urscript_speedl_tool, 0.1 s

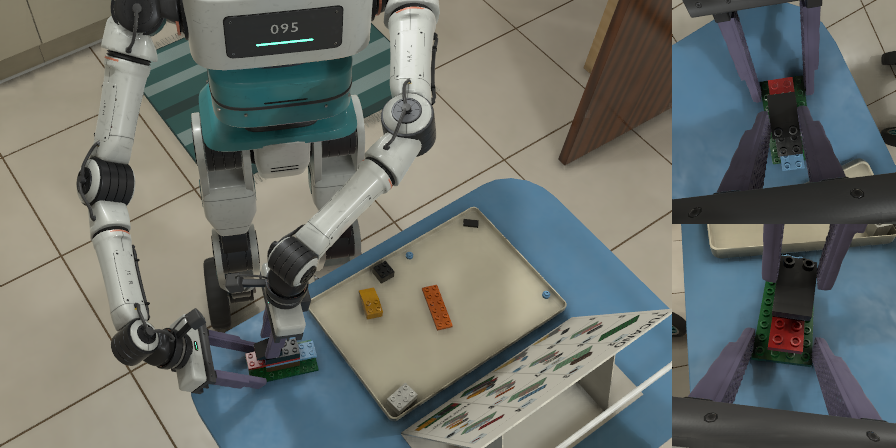R -114 1445 683, 71 68 18, 24 0 -97, 62. L -80 1367 691, -17 98 -4, -25 0 97, 30. Base. Camera 1462, 2 82 57, 100 -3 0

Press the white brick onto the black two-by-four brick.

speedl(in_tool([0.000, 0.000, 0.000, 0.00, 0.00, 0.00]), a=5) # right
rq_move(150) # right
speedl(in_tool([0.006, -0.001, 0.016, 0.00, 0.00, 0.00]), a=5) # left
rq_move(255) # left
set_base([0.000, 0.000, 0.00])
